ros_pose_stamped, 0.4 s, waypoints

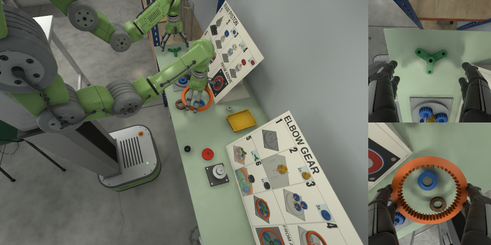R 505 -94 73, 0 -1 -100, -63 -78 1, 126, tips 20 -78 144, 18 77 144, -18 77 145, -18 -77 144. L 516 305 57, 0 0 -100, 100 -8 0, 126, tips 18 74 147, 18 -74 147, -18 -74 147, -18 74 147. Base. Camera 288 -534 727, 16 44 -88, 95 -32 1
right_pose: {position: {x: 0.5050, y: -0.0937, z: 0.0732}, orientation: {x: 0.942, y: -0.334, z: 0.002, w: 0.005}}
right_gripper: {position: 0.1261}
right_thumb: {thumb_x: 0.0202, thumb_y: -0.0776, thumb_z: 0.1440}
right_index: {index_x: 0.0184, index_y: 0.0774, index_z: 0.1444}
right_middle: {middle_x: -0.0184, middle_y: 0.0770, middle_z: 0.1445}
right_ring: {ring_x: -0.0184, ring_y: -0.0771, ring_z: 0.1443}
left_pose: {position: {x: 0.5155, y: 0.3048, z: 0.0566}, orientation: {x: 0.735, y: 0.678, z: 0.001, w: 0.000}}
left_gripper: {position: 0.1261}
left_thumb: {thumb_x: 0.0184, thumb_y: 0.0740, thumb_z: 0.1466}
left_index: {index_x: 0.0184, index_y: -0.0741, index_z: 0.1465}
left_middle: {middle_x: -0.0184, middle_y: -0.0741, middle_z: 0.1465}
left_ring: {ring_x: -0.0184, ring_y: 0.0741, ring_z: 0.1465}
base: {forward: 0.0000, left: 0.0000, turn_left: 0.000}

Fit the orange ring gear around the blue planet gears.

right_pose: {position: {x: 0.5082, y: 0.0106, z: 0.0832}, orientation: {x: 0.942, y: -0.334, z: 0.001, w: 0.001}}
right_gripper: {position: 0.1240}
right_thumb: {thumb_x: 0.0172, thumb_y: -0.0516, thumb_z: 0.1510}
right_index: {index_x: 0.0194, index_y: 0.0370, index_z: 0.1521}
right_middle: {middle_x: -0.0174, middle_y: 0.0397, middle_z: 0.1521}
right_ring: {ring_x: -0.0174, ring_y: -0.0367, ring_z: 0.1516}
left_pose: {position: {x: 0.5152, y: 0.3048, z: 0.0568}, orientation: {x: 0.735, y: 0.678, z: 0.001, w: 0.000}}
base: {forward: -0.0003, left: 0.0002, turn_left: 0.000}
